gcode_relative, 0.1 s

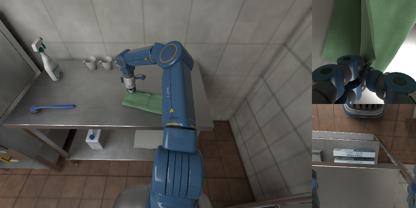R 379 11 1101, 0 0 -100, 0 100 0, 115, tips 0 -72 116, 15 70 117, -15 70 117. L -176 684 991, 0 1 -100, 19 -98 -1, 0, tips 0 5 112, 16 -9 118, -15 -7 118. Camera -21 75 1634, -1 62 -79, 100 1 0

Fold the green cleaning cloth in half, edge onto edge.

T2 G91 G1 X-1.4 Y5.0 Z-1.8 A-0.4 B0.1 C1.4 S0.0
